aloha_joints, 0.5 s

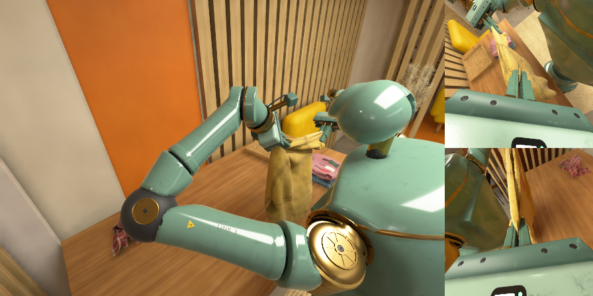R joints 40 59 10 134 -79 104 -50, 321 -200 1100, -9 87 -48, 99 1 -17, 4. L joints 126 45 -69 124 -67 78 -76, 323 36 1182, -11 -70 -71, -65 59 -47, 5. Torso joints 230. Base. Camera 37 504 1477, 67 -55 -50, -66 -75 -6
[2.200, 0.792, -1.199, 2.162, -1.166, 1.356, -1.318, 0.05, 0.699, 1.032, 0.176, 2.332, -1.374, 1.822, -0.872, 0.03, 0.230, 0.000, 0.000, 0.000]

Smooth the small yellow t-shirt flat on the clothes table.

[2.119, 0.751, -1.373, 2.046, -1.316, 1.354, -1.526, 0.03, 0.698, 1.018, -0.060, 2.179, -1.519, 1.801, -1.095, 0.02, 0.229, 0.000, 0.000, 0.000]
